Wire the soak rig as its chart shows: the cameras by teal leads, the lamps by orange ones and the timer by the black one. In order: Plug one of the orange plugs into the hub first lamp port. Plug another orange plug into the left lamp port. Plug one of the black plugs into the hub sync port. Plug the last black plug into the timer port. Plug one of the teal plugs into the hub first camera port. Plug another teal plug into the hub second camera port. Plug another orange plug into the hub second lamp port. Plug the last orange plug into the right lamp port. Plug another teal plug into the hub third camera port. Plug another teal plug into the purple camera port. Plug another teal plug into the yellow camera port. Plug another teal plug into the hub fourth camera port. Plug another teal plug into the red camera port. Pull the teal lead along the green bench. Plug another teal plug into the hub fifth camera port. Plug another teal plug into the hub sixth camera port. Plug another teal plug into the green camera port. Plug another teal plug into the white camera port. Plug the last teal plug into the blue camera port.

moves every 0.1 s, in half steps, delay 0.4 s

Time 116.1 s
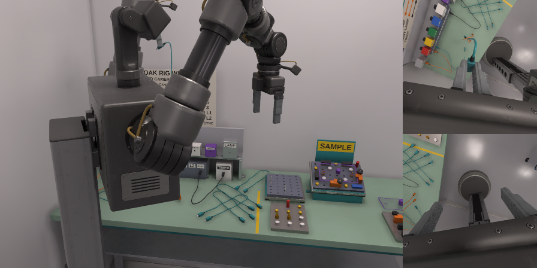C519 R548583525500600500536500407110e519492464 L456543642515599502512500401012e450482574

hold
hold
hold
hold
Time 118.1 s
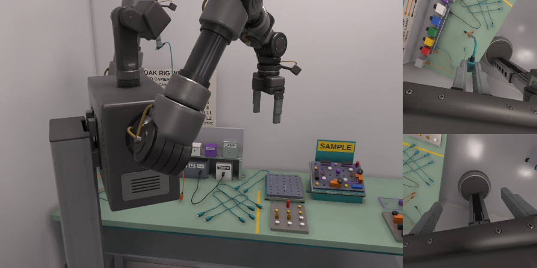C519 R548583525500600500536500407110e519492464 L453544641516599502511500401012e450482573

L433546469500508504500e536510513
L435558475499508507500e544516527
L440570480499508509500
L444576485499508509500
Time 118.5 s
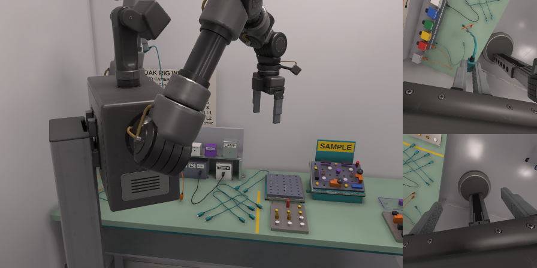C519 R548583525500600500536500407110e519492464 L439547633516599502507501400012e454482570

L446580486499510509500
L448582489499510509500
L448584489499508509500
L449584491500508511500
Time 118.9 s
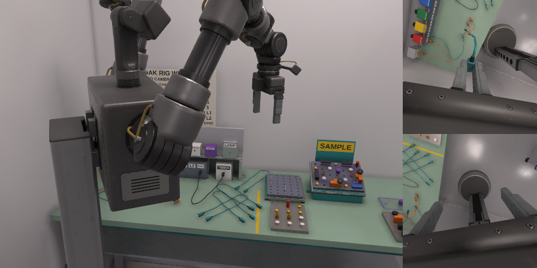C519 R548583525500600500536500407110e519492464 L427559628512599501501501400012e463486578

L449582493500508511500e498532572
L450582495500510511500e486532571
L449584497500510511500
L449588502502510510500
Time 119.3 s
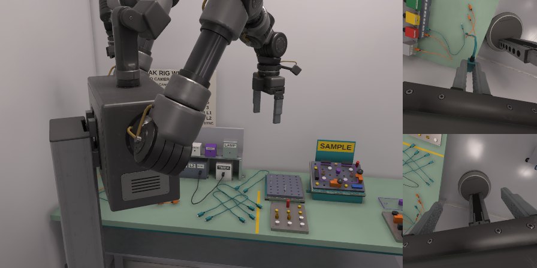C519 R548583525500600500536500407110e519492464 L416576626507600500495500400012e467493593

L446592512503512512500
L445598519503514512500
L445602525502516514500
L450602530504518514500
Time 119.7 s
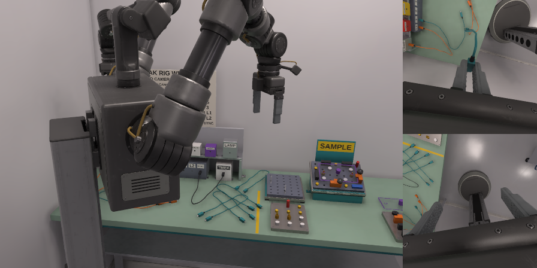C519 R548583525500600500536500407110e519492464 L406593625500600500488500401012e463499608

L459602537504522516500
L470604543506524515500e469576567
L486604549506528515500
L503602553507530512500
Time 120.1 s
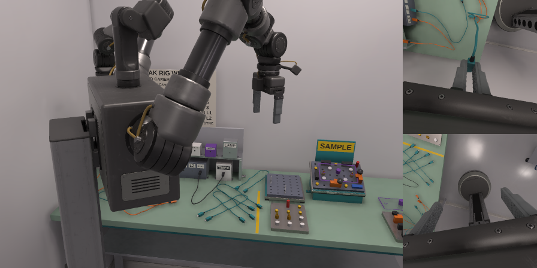C519 R548583525500600500536500407110e519492464 L395612629492600501478500402012e454512626

L519600557506534510500
L531598559506536510500
L541594561508538510500
L545592561508538510500e524566520
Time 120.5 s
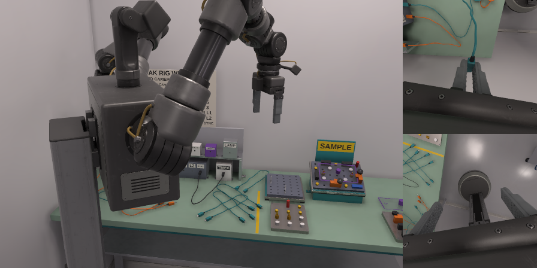C519 R548583525500600500536500407110e519492464 L390633638483598507461499408012e450528639

L550590562508540508500
L549586560509540505500
L548582558508540503500
L545578557506540504500
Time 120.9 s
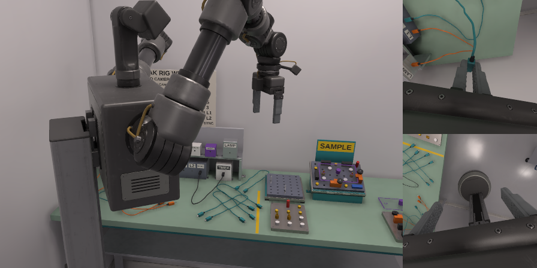C519 R548583525500600500536500407110e519492464 L396653649479596516440500420012e454543644

L545576555506540504500
L544572553506540504500
L543568551505540502500
L541564552505540502500e520574500
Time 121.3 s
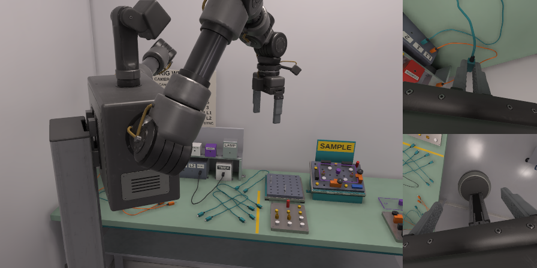C519 R548583525500600500536500407110e519492464 L405670661481595526420500440012e458556647

L541560550504540500500e533586491
L542560549504542500500e541600483
L540560548504542500500e538604477
L539560547504540500500e528608473
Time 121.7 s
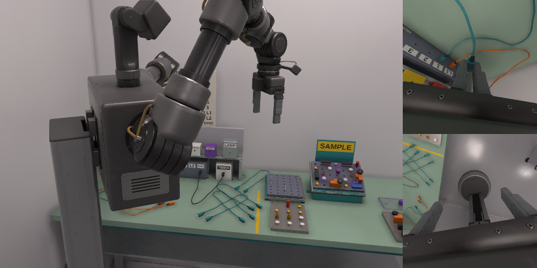C519 R548583525500600500536500407110e519492464 L414685672486593534407499464012e460570648

L536556545504536498500e521600472
L532548545504532498500e512592471
L521534541502522499500e503570477
L514524538502514499500e497554482
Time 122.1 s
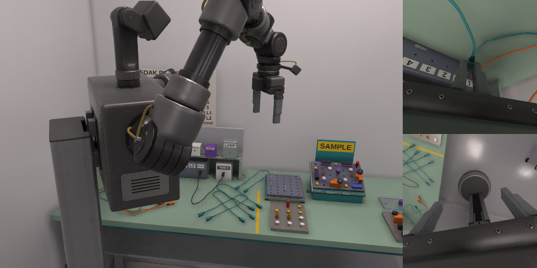C519 R548583525500600500536500407110e519492464 L422697682496592539400499492012e468590644

L507516538502510499500e492544486
L507512536502508499500e489538489
L504506524e492524492
Le497510497
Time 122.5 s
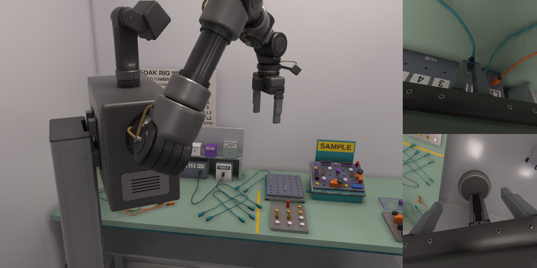C519 R548583525500600500536500407110e519492464 L427706691504592540401500511012e469605639

hold
hold
hold
L500500500
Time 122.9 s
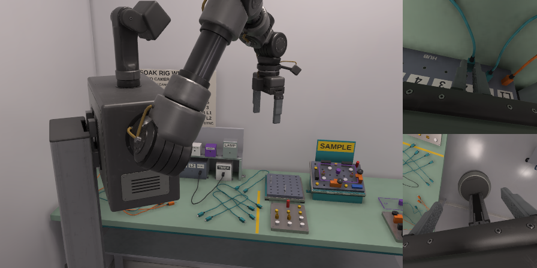C519 R548583525500600500536500407110e519492464 L429708697507591540401500516012e467610638

hold
hold
hold
hold
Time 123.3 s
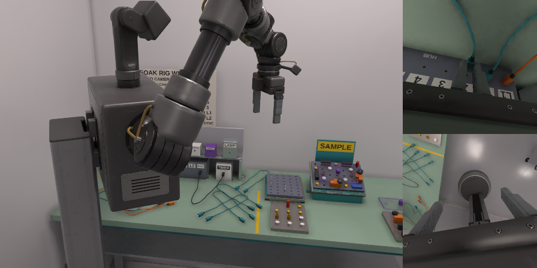C519 R548583525500600500536500407110e519492464 L429708697507591540401500516012e467610638

hold
hold
hold
hold
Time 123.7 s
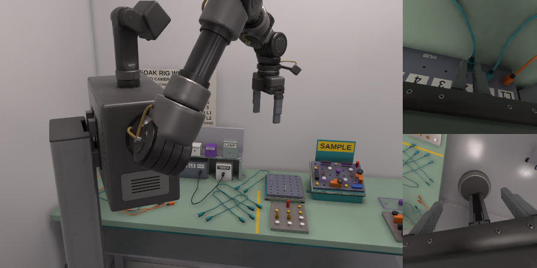C519 R548583525500600500536500407110e519492464 L429708697507591540401500516012e467611638

L502500504
L501500508e498508496
L500500511503500501500e501514493
L502500510e502516490
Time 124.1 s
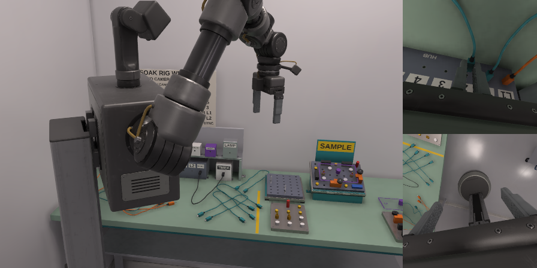C519 R548583525500600500536500407110e519492464 L429708697507591540401500516012e467611638

L503500512e501514493
L504500514e496514495
L504498514e497510497
L502498514e496512495
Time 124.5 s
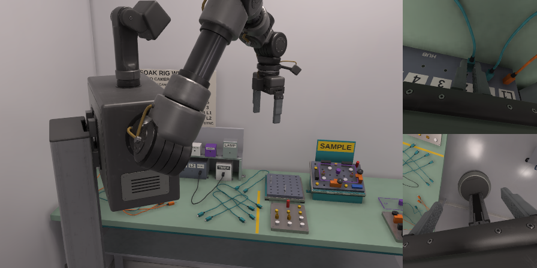C519 R548583525500600500536500407110e519492464 L429709698506591541401500516012e467613637

L502498514502502499500e493508499
L502498516
L503498518
L504498520
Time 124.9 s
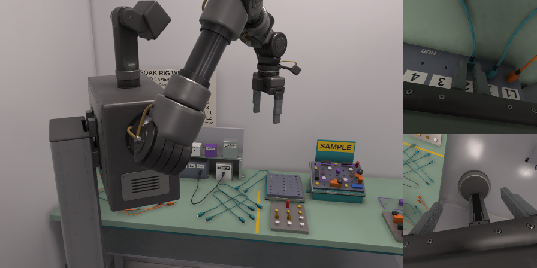C519 R548583525500600500536500407110e519492464 L429709701506591541401500515012e466615636

L502498521
hold
hold
L502498510
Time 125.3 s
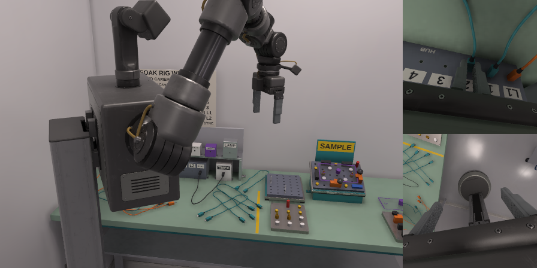C519 R548583524500600500536500407110e519492464 L429709702506591540401500516012e465615636

L500498500
L499498492
L500498489502500499500
hold
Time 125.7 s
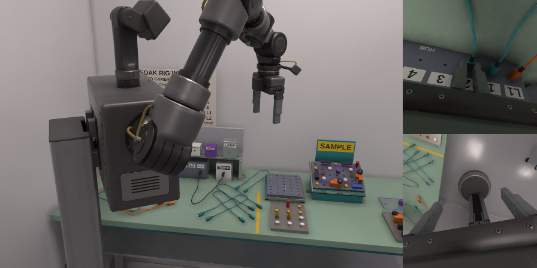C519 R548583524500600500536500407110e519492464 L430709703506591540401500516012e464615636

hold
hold
hold
L501498491498500501513
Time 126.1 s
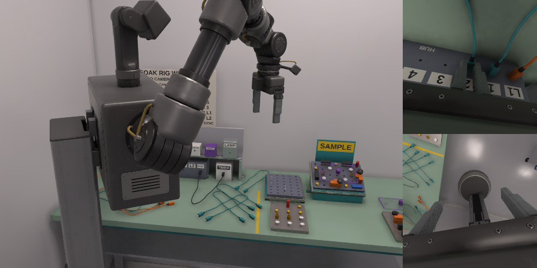C519 R548583526500600500536500407110e519492464 L430709703507590542401500516012e466616635

hold
hold
hold
L498490494
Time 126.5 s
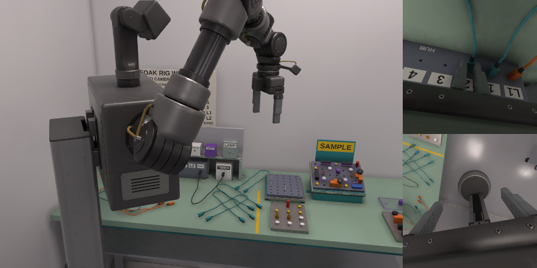C519 R548583525500600500536500407110e519492464 L429709703507590542401500516012e466616635

L495470483
L497454471497498499505
L497446462497496499500e532470499
L499440451496490500500e539462499
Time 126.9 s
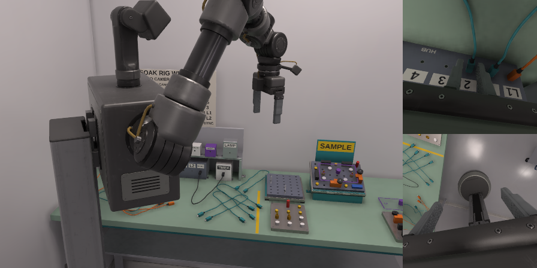C519 R548583525500600500536500407110e519492464 L430708701506591541401500516025e467615635

L497430436492482501500e548454495
L496420424487474501500e552446494
L496416417487470499500e548440495
L497414415485466500500e542436496
